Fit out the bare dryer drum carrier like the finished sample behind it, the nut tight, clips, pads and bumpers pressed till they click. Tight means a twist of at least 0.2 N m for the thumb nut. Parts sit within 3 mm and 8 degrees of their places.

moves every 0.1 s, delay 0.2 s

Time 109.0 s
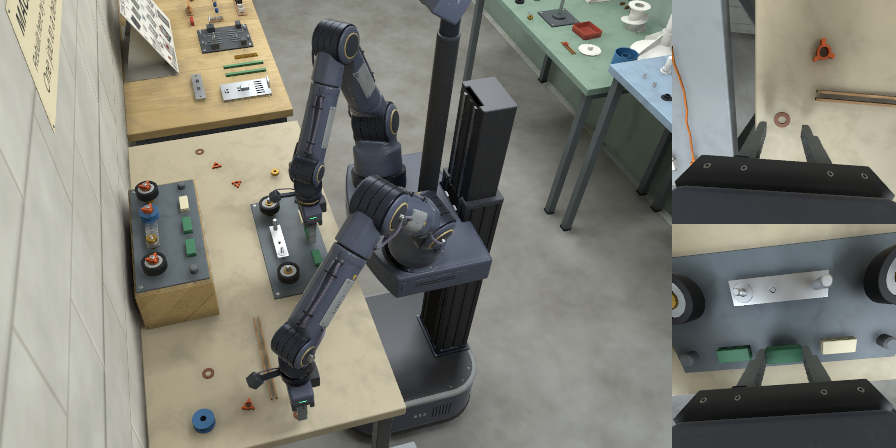C545 R479819555500600500473500596049e497694593 L479818424500600500473500596049e518710471

L501499501
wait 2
L500498502
R500500502
hold
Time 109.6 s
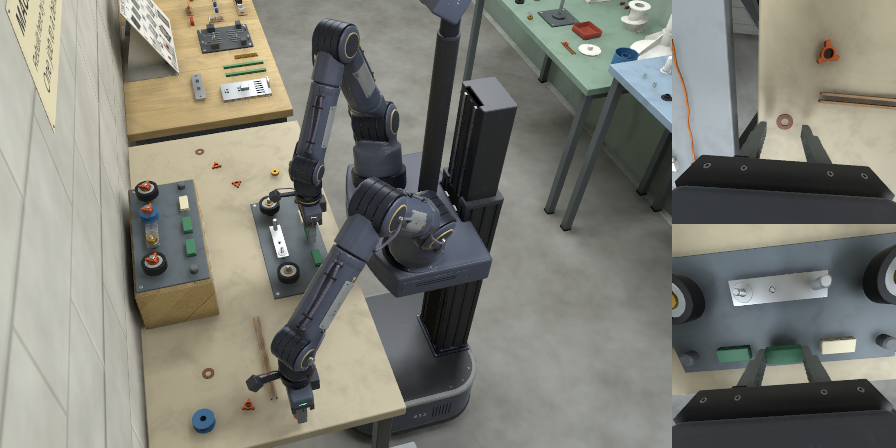C545 R479819555500600500473500596049e497694593 L479818424500600500473500596049e518710471

hold
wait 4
R501502502 L501505502
R502504502500499500500 L501512502
R502507502 L501516501
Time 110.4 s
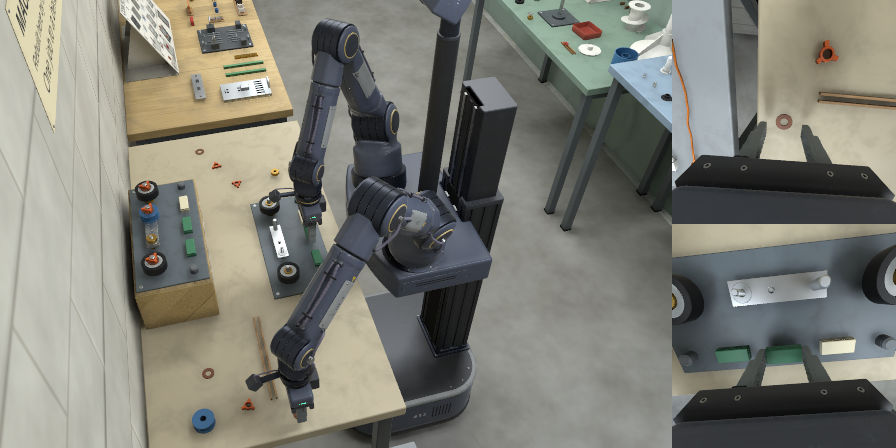C545 R479819555500600500473500596049e497694593 L479818424500600500473500596049e518711471

R501507501 L500513501
R501505501 L500508501
L501504501
L501501501
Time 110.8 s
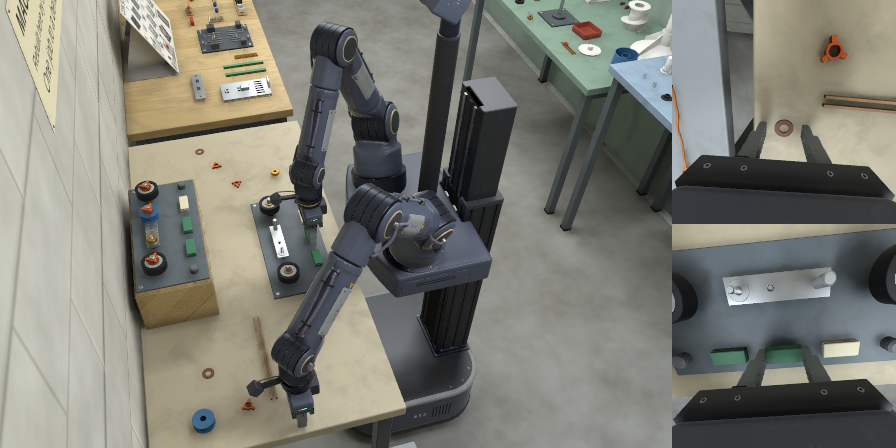C545 R479822555500600500472500596049e496695591 L478824424500600500473500596049e516713469

hold
hold
R501503501 L501499501
R501506501 L501498501
R501505502
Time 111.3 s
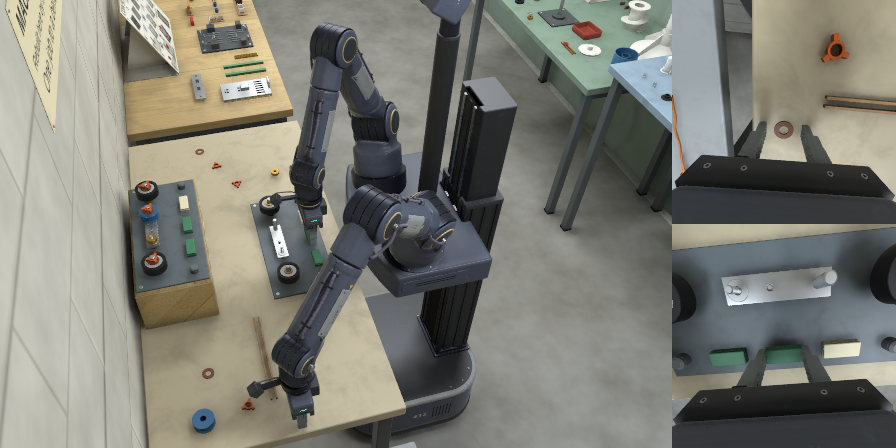C545 R479822555500600500472500596049e496695590 L479825424500600500473500596049e516714469

R501504501
hold
hold
R501501501
R501499501
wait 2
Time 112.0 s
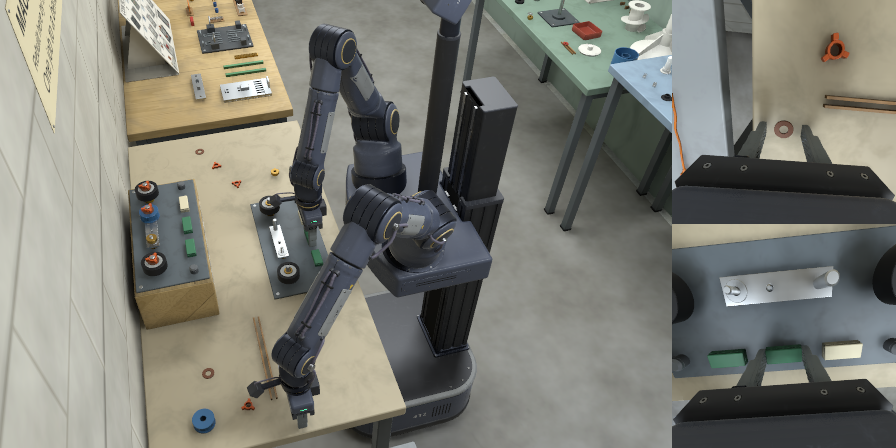C545 R479823555500600500472500596049e495695590 L479825424500600500473500596049e516714469

hold
R501499501500500500514 L501499501500500500460
R501500501500500500509 L501499501500500500460
L501499501500500500460
L500499501500500500460
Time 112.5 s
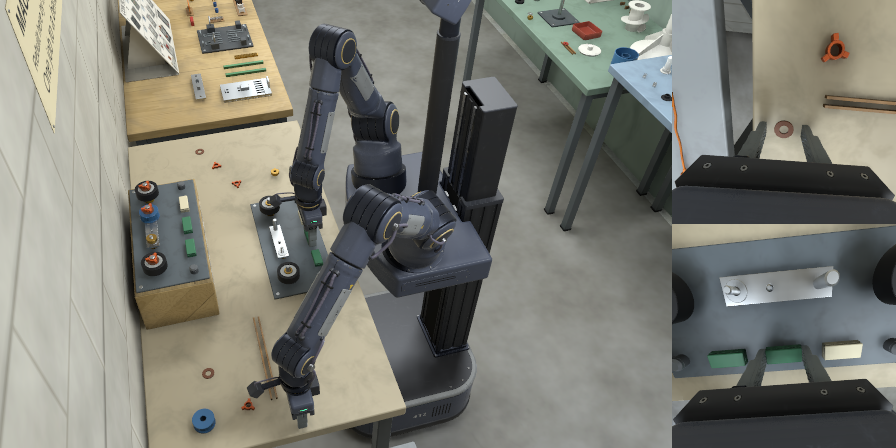C545 R479823555500600500472500596049e495695590 L479825424500600500473500596041e516713469

hold
hold
hold
hold
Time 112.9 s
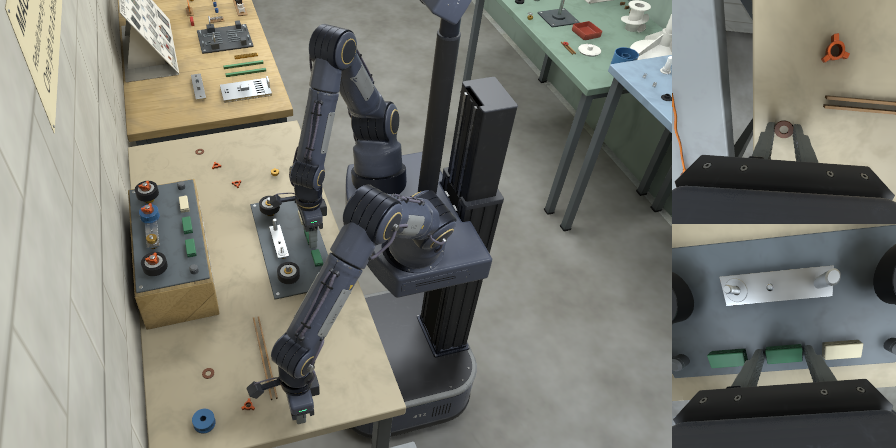C545 R479823555500600500472500596058e495695590 L479825424500600500473500596026e516714469

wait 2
R500488503 L501490506
R498477507 L502481513
R492473523 L503479530
R485479540500500500490 L503484545
R480487550 L503489555
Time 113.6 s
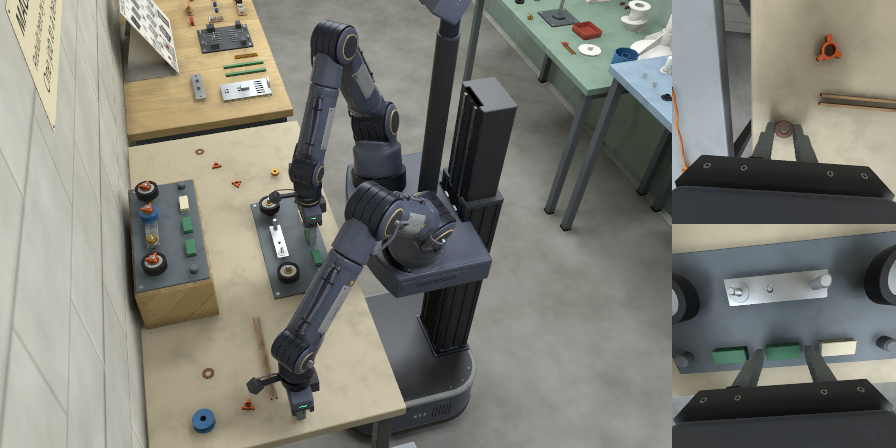C545 R479817557500600500472500596058e497692598 L479820427500600500473500596026e519709473

R479494553 L503490556
R479499553 L503491555
R479500554 L502491555
R479500555 L499490556
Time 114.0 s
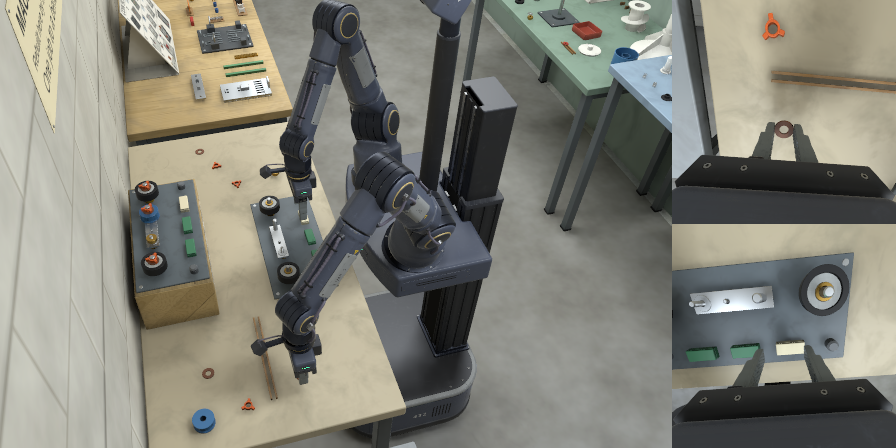C545 R470812577500600500473500596048e496690615 L479816449500600500473500596026e523700483

R479500554 L498490556e507487523
R479500554 L496491556
R479500553 L494491554
R479501553 L492491554
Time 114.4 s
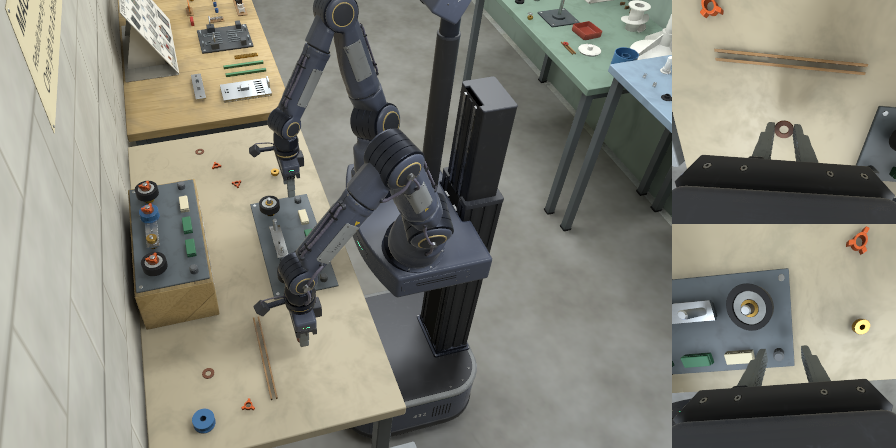C545 R461813598500600500472501596048e496690628 L478812472500600500473500596026e527694493

R480503550 L491491554
R484508540 L489492554
R490511526 L488492553
R495509512 L487492553
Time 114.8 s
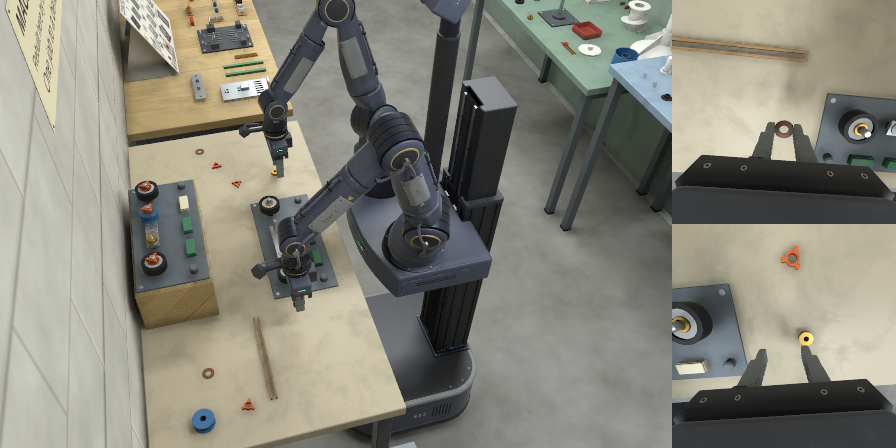C545 R452814619500600500472500596048e495692634 L474809494500600500473501596026e526692500

L488493551
R501500500 L490500541
L494507527
L497508513
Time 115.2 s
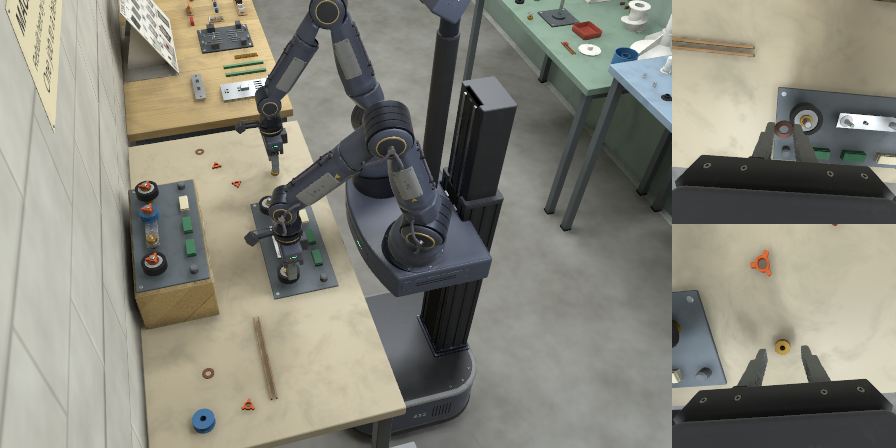C545 R449817624500600500472500596048e492693634 L468806515501600500473501596026e522692508

hold
hold
hold
hold
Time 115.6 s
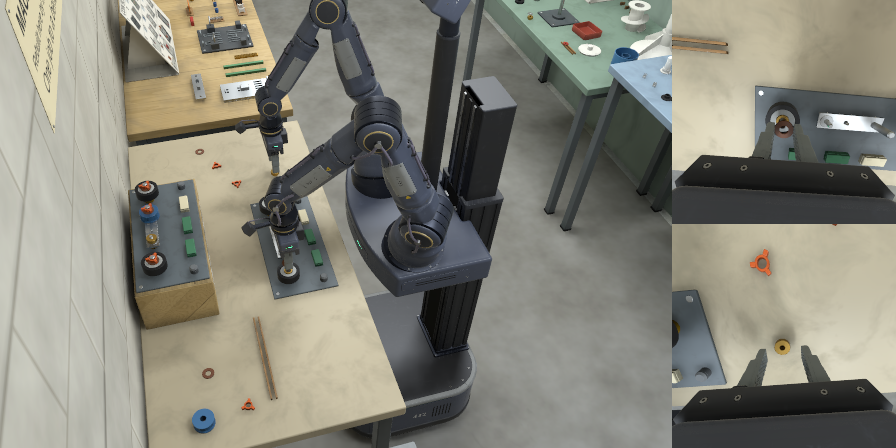C545 R449817624500600500472500596048e492693634 L467808520501600500473500596026e519692510

hold
R501499499 L502500498
R501499498
hold
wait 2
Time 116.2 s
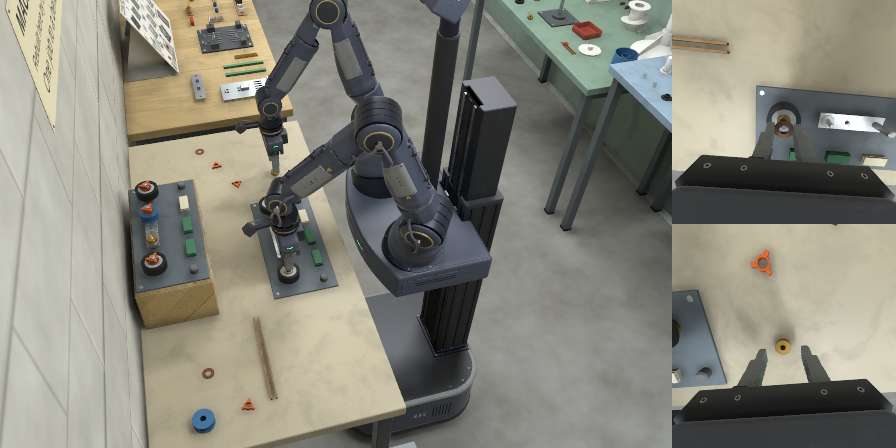C545 R449817624500600500473500596048e492693634 L467809519500600500473500596026e519692510

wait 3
R501508500 L501503500
R501517500 L501506500500500501500
R501518500 L500508500
R501512500 L500508500
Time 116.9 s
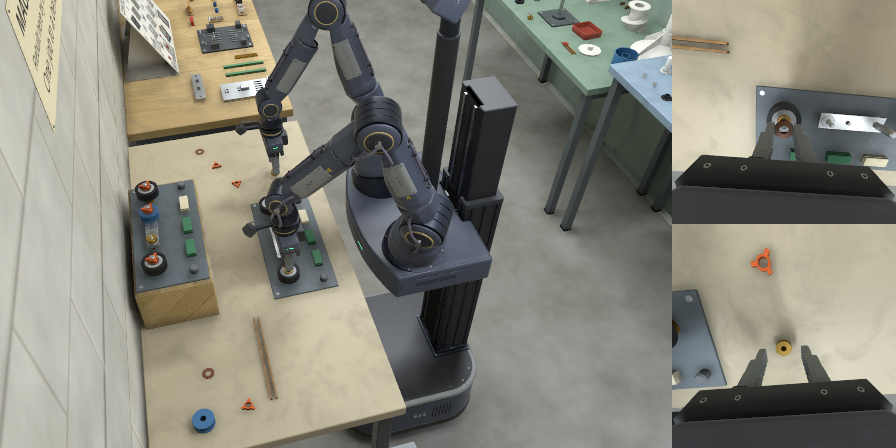C545 R450820624500600500472500596048e489694633 L467810519500600500473500596026e518693510

R502506500 L501505500
hold
hold
hold
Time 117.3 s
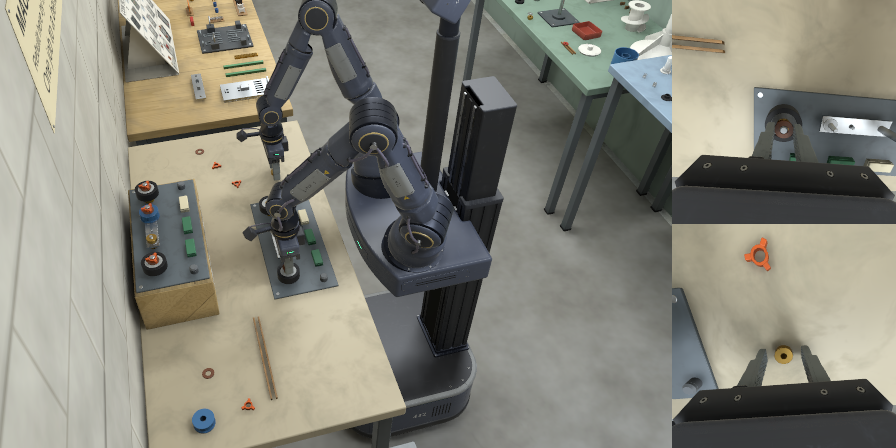C545 R450824624500600500472500596048e485696632 L467812519500600500473500596026e517693510

L501502500
L501505500
L501506500
L501505500
hold
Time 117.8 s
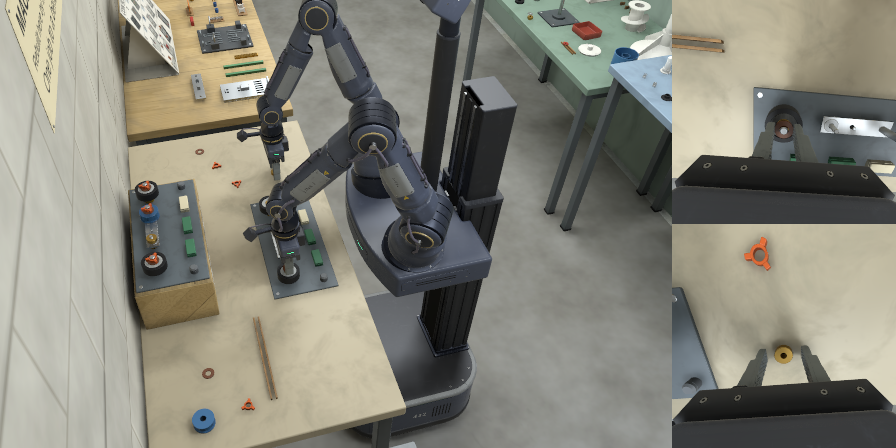C545 R450824624500600500472500596048e485696632 L467814519500600500473500596026e515694511

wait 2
R501499499500500500460 L501500499500500500515
R500499499500500500460 L501500499500500500509
R500500500500500500460
R501500500
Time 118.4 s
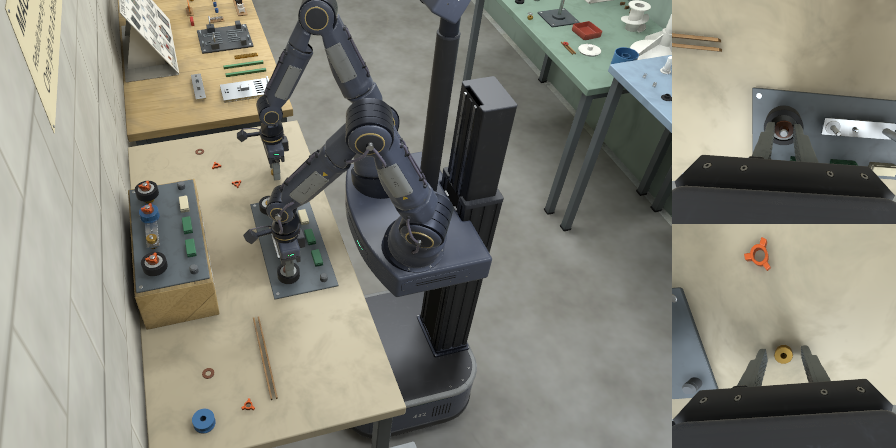C545 R450824623500600500472500596048e485696632 L467815519500600500473500596026e515694511

R501499500500500501464
L501499500
R501499500500500500500
hold
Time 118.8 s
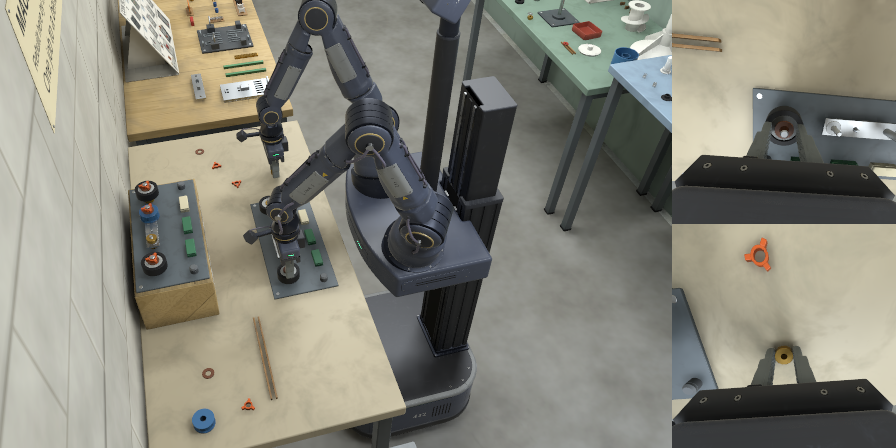C545 R450824624500600500472500596025e486696632 L467815519500600500473500596035e515694511

hold
hold
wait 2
R502488497500499500500 L501489500
R504478492500497500500 L501478496500501500500
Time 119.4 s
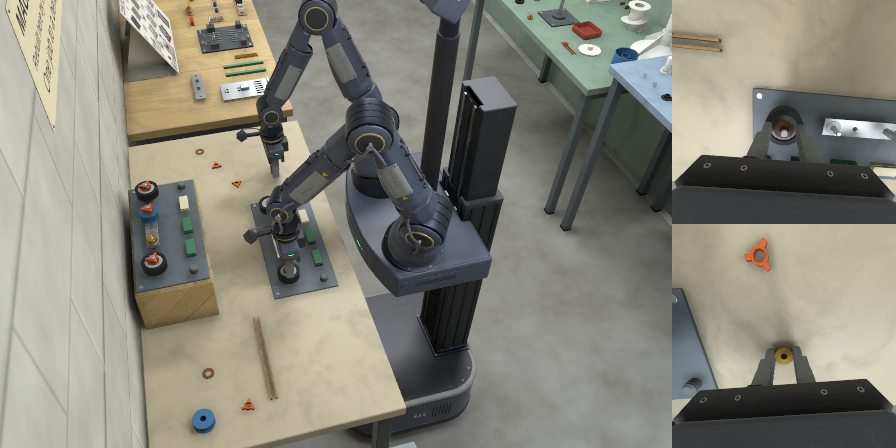C545 R450824624500600500472500596024e485696632 L467815519500600500473500596035e515694511

R511473476500494500500 L502473481500503500500
R517476459500491500500 L503478463500504500513
R520483448500489500500 L503489450500504500500
R521489444500489500500 L502499445500504500500
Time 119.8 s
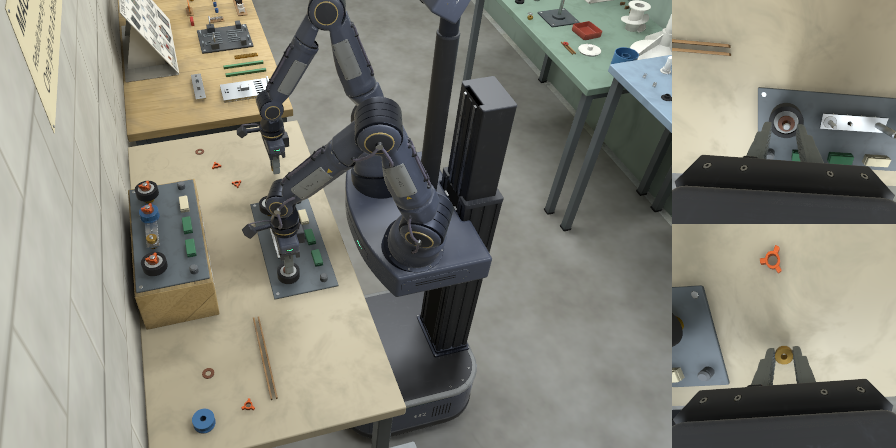C545 R452816617500600500467500594024e494692632 L467807515500600500475500597035e523692506

R521494445500489500500 L498505446500504500500
R520494445500489500500 L494506447500504500500
R520494443499489500500 L491506445500505500500
R518494443499489499500 L489506446499505500500
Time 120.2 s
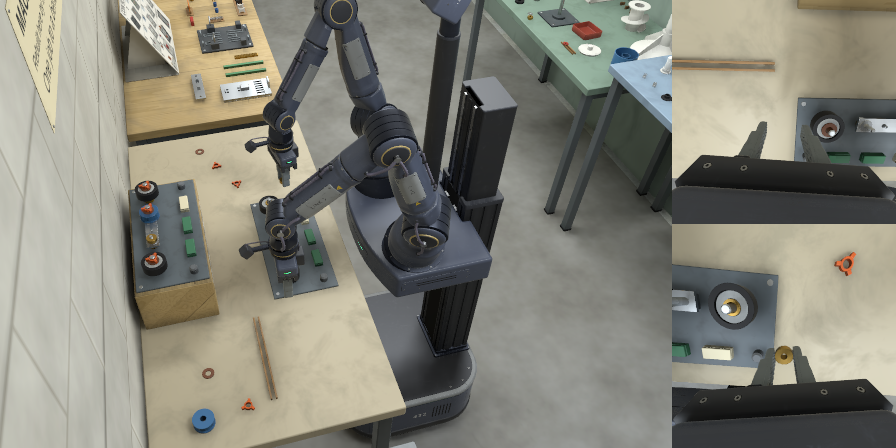C545 R461811595499600501453499588024e496690625 L467806493500600501481499598048e523694497

R514495444499490499500 L487505448499504500500
R510494442500490500500 L485505448499504500500
R503494442500490500500 L485506448500505500500
R496494442499489500500 L484506448500505501500
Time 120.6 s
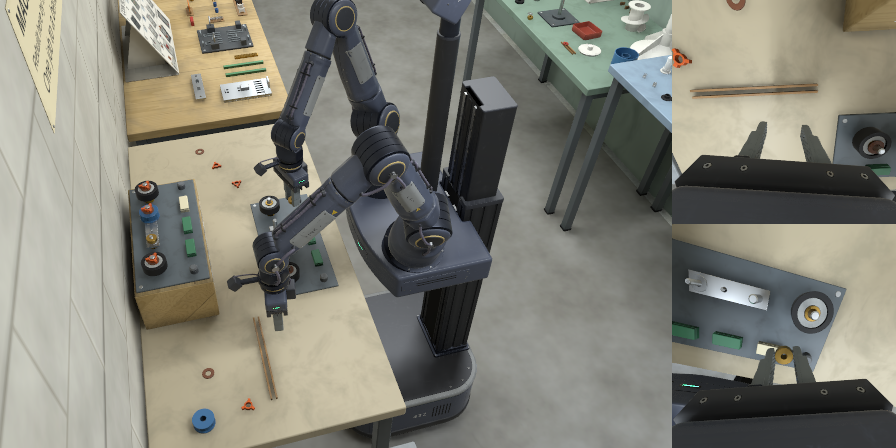C545 R467809572500600501440500580024e494691612 L463809470500600500487500599048e517699489

R488496445499489500500 L484505449499504501500
R482497448499490500500 L483505450499504501500
R483503459499491500500 L483506448499505500500
R488509474499494500500 L484508451500505500500
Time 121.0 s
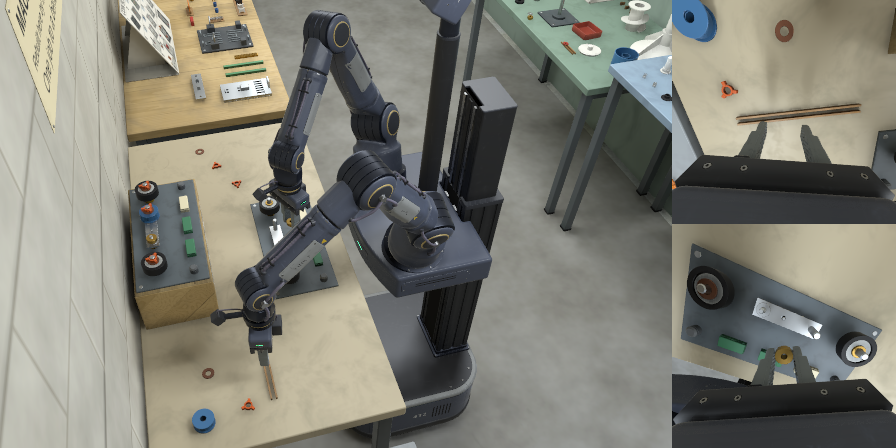C545 R465807548500600501428499570024e489695598 L456811449500600500494500600048e511708480

R495509489 L488511463
R499503497500499500500 L493513478499502501500
L497509490
L499503497
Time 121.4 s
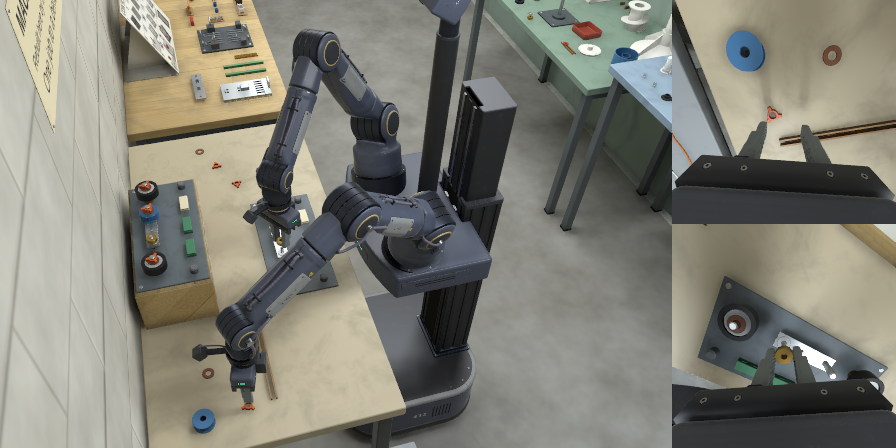C545 R461810538500600500424500565024e486699591 L451816431500600501499499600048e505720472

L500500501500500500500
hold
hold
hold
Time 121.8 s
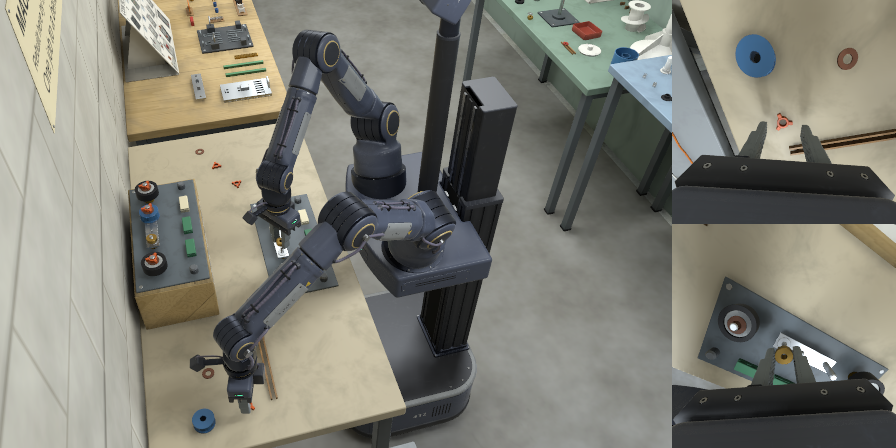C545 R461810538500600500423500564024e486699591 L450818429500600500500500600048e504721471

hold
R501499502 L500498502
R501499503 L500497503
hold
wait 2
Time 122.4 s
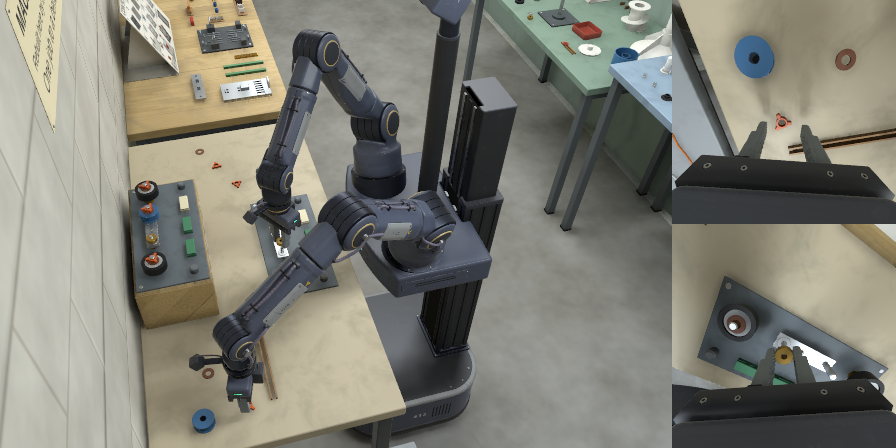C545 R461810539500600500423500564024e486699592 L450817429500600500500500600048e504720472

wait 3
R500502501
R500504500499500501500
R501507501
R501508501
L501499501
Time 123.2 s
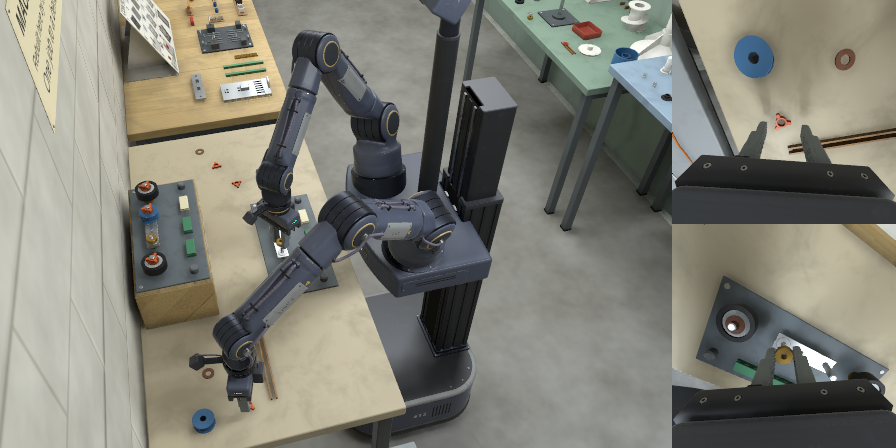C545 R461811538500600500423500564024e485700591 L450817429500600500500500600048e504720472

R500501501
hold
hold
R500504501
R501509501
